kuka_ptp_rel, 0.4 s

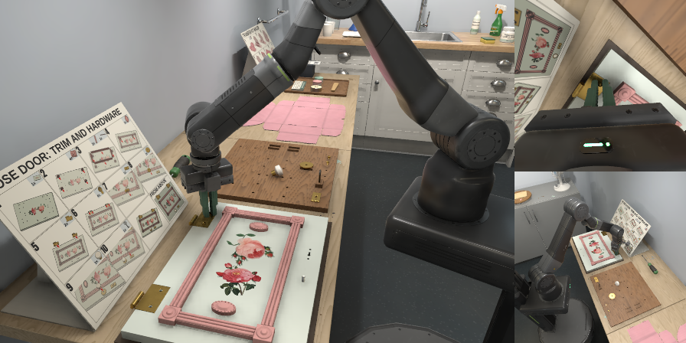R joints -41 54 75 0 51 70, 530 322 19, 0 -1 -100, -48 -88 1, 8. Torso joints 501. Base. Camera -24 922 545, 51 -73 -46, -82 -57 0

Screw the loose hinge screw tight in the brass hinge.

PTP_REL {A1 0.14, A2 0.10, A3 -0.30, A4 0.44, A5 0.34, A6 45.98}
GRIP(0.0)
